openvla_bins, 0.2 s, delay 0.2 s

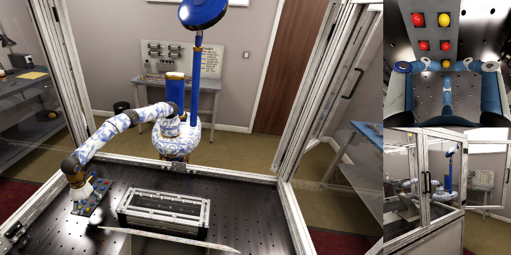R -476 361 883, -5 85 52, 76 37 -54, 27, tips 0 -22 133, 18 11 133, -18 10 132. Base. Camera 1682, 5 -85 -52

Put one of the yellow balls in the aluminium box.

128 135 132 128 128 128 47 128 128 128 128 128 128 128 128 128 128 128 128
